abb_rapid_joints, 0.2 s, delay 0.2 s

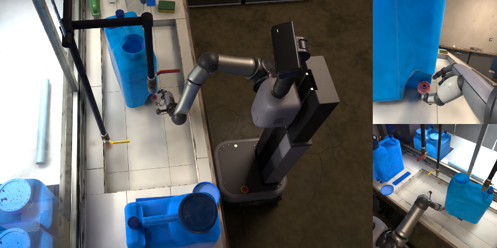R joints 118 1 27 93 83 90 17, 553 -187 7, 61 -44 -66, -32 -90 30, 27, tips 13 12 104, 13 66 105, 5 37 62, -8 34 56. Torso joints 681. Camera 596 772 1566, -9 -45 -89, -99 12 4
MoveAbsJ [117.7,1.3,26.5,92.5,83.4,90.2,17.0], vmax, fine, tool0;
g_MoveTo 27.0;
Set_thumb [12.7,11.9,104.2];
Set_index [12.9,66.5,105.3];
Set_middle [5.2,36.6,62.2];
Set_ring [-8.4,33.9,55.9];
Set_torso [680.7];

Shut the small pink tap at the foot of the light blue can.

MoveAbsJ [116.0,2.1,23.4,93.2,77.0,85.4,17.3], vmax, fine, tool0;
g_MoveTo 27.4;
Set_thumb [12.8,11.6,104.2];
Set_index [12.8,66.7,105.3];
Set_middle [5.2,36.6,62.3];
Set_ring [-8.4,34.0,55.7];
